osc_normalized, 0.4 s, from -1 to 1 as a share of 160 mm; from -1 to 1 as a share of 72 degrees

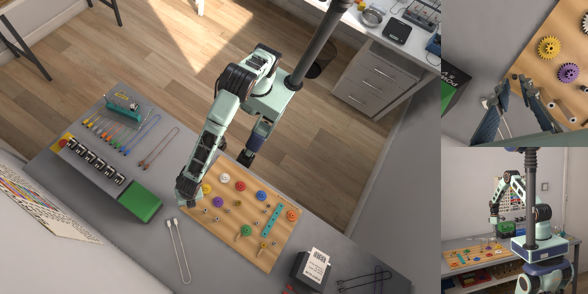R 598 51 62, 0 -1 -100, -77 64 0, 23. Base. Camera 781 187 1173, -39 -14 -91, -56 82 11

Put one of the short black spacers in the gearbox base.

[0.000, 0.000, -0.016, 0.000, 0.000, 0.000, 0.67, 0.000, 0.000, 0.000]
